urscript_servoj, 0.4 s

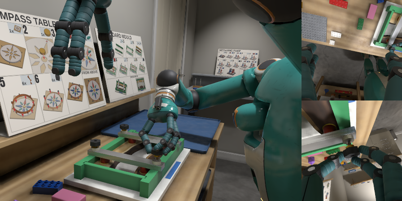R joints 71 35 -45 113 80 -67 -83, 395 104 977, -2 74 -68, -96 18 22, 17, tips 0 -21 146, 12 20 147, -12 6 146. L joints 117 80 -68 83 -71 115 -54, 470 337 1199, 0 0 -100, 0 -100 0, 126, tips 0 75 145, 12 -74 147, -12 -74 147. Torso joints 456. Base. Camera 298 702 1218, 19 -96 -19, -98 -20 5
servoj([1.2358, 0.6078, -0.7911, 1.9790, 1.3883, -1.1619, -1.4535]) # right
rq_move(221) # right
set_thumb([0.000, -0.021, 0.146]) # right
set_index([0.012, 0.020, 0.147]) # right
set_middle([-0.012, 0.006, 0.146]) # right
servoj([2.0483, 1.3889, -1.1849, 1.4557, -1.2355, 2.0132, -0.9459]) # left
rq_move(0) # left
set_thumb([0.000, 0.075, 0.145]) # left
set_index([0.012, -0.074, 0.147]) # left
set_middle([-0.012, -0.074, 0.147]) # left
set_torso([0.456])
set_base([0.000, 0.000, 0.0000])

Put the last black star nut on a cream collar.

servoj([1.2303, 0.6072, -0.7949, 1.9772, 1.3842, -1.1579, -1.4577]) # right
rq_move(250) # right
set_thumb([0.000, -0.011, 0.143]) # right
set_index([0.012, 0.010, 0.144]) # right
set_middle([-0.012, -0.002, 0.142]) # right
set_base([0.000, 0.000, -0.0001])
